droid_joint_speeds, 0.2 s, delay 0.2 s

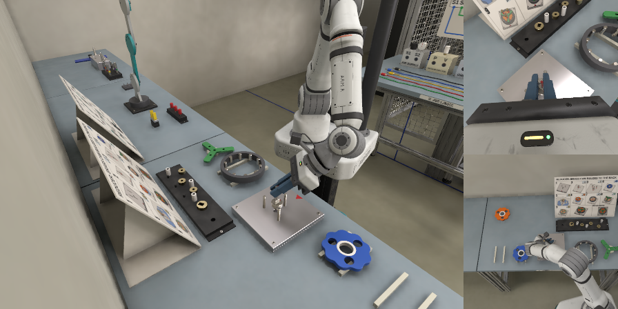R joints -35 24 116 -57 58 -49, 528 133 98, 40 -59 -71, -83 -56 0, 9. Torso joints 455. Camera 1033 436 619, -61 -55 -56, -65 76 -4

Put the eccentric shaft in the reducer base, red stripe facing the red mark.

[0.00, 0.03, 0.01, -0.02, -0.02, 0.04, 1.00, 0.000]
